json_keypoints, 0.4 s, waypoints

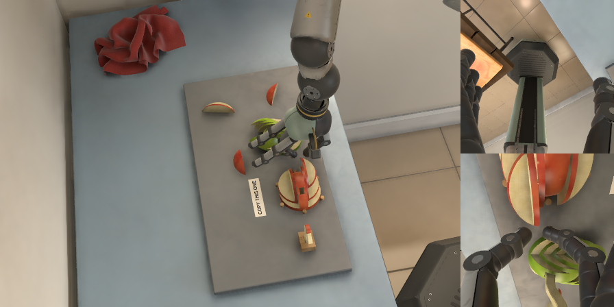R 196 -528 42, 9 -10 -99, 68 -72 14, 11, tips 0 -15 145, 23 98 133, 0 14 146, -23 98 133. L 485 -19 333, 0 0 -100, 0 -100 0, 126, tips 0 76 145, 23 -74 147, 0 -74 147, -23 -74 147. Base. Camera 883 -119 1270, -41 -36 -84, -57 82 -8
{"right": {"points": [185.2, -516.0, 160.8, 185.6, -516.8, 39.8, 206.7, -539.4, 44.1], "thumb": [0.0, -15.3, 144.7], "index": [23.0, 97.7, 133.5], "middle": [0.0, 13.6, 146.3], "ring": [-23.0, 97.7, 133.5]}, "left": {"points": [485.4, -18.8, 453.1, 485.1, -91.8, 333.0, 485.2, 54.3, 333.2], "thumb": [0.0, 75.7, 144.9], "index": [23.0, -74.1, 146.5], "middle": [0.0, -74.1, 146.5], "ring": [-23.0, -74.1, 146.5]}, "base": [0.0, 0.0, 0.000]}

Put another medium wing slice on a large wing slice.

{"right": {"points": [191.9, -510.4, 161.3, 192.2, -511.1, 40.3, 213.5, -533.9, 44.5], "thumb": [0.0, -14.9, 144.7], "index": [23.0, 102.3, 128.8], "middle": [0.0, 13.5, 146.3], "ring": [-23.0, 102.3, 128.8]}, "left": {"points": [485.5, -18.8, 453.1, 485.2, -91.8, 333.0, 485.2, 54.3, 333.2]}, "base": [0.1, 0.1, 0.000]}
